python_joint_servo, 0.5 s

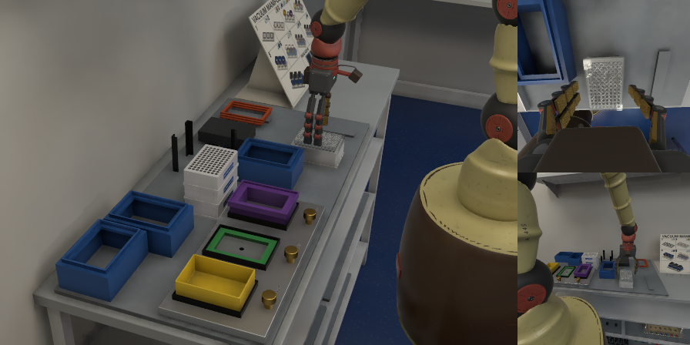R joints 45 10 35 99 0 36 -31, 390 -354 953, 0 0 -100, -25 -97 0, 102. Torso joints 262. Base. Camera 443 1133 1752, 5 -84 -53, -100 -8 3
arm.servo_j([0.781, 0.171, 0.613, 1.731, 0.007, 0.627, -0.537])
arm.gripper.move(0.102)
torso.move(0.262)
base.move(0.000, 0.000, 0.000)

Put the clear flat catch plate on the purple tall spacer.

arm.servo_j([0.786, 0.181, 0.627, 1.733, 0.004, 0.593, -0.530])
